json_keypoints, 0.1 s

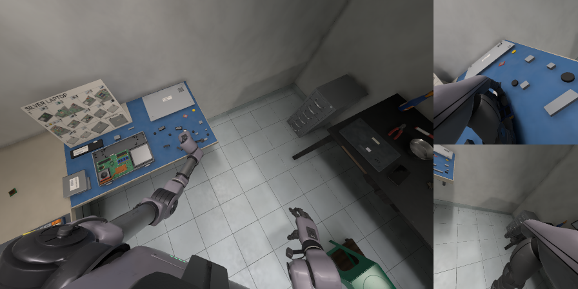R 230 -330 976, 0 0 -100, 100 0 0, 96, tips 15 -12 123, 26 105 124, 5 106 125, -16 106 122, -40 102 103. L 513 313 800, 2 1 -100, -70 -71 -2, 14, tips 15 -25 108, 22 -64 110, 5 -44 71, -11 -40 63, -27 -38 57. Base. Head 19 69. Camera 213 18 1709, 34 12 -93, 32 -95 0
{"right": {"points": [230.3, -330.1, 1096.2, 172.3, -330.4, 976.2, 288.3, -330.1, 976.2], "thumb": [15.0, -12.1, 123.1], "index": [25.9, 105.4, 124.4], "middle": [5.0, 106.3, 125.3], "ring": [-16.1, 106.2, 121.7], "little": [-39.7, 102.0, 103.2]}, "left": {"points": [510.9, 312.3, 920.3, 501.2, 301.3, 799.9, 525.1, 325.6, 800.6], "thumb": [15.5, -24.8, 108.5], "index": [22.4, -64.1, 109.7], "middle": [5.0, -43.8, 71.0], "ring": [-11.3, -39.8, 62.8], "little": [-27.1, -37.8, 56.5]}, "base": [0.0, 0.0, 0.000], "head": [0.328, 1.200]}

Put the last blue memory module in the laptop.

{"right": {"points": [230.4, -329.9, 1096.3, 172.4, -330.1, 976.3, 288.4, -329.8, 976.3]}, "left": {"points": [510.6, 313.1, 930.3, 505.8, 307.3, 810.1, 519.9, 321.6, 810.5], "thumb": [16.3, -28.6, 107.3], "index": [22.5, -58.5, 107.8], "middle": [5.0, -43.8, 68.7], "ring": [-11.3, -39.8, 60.5], "little": [-27.1, -37.8, 54.9]}}
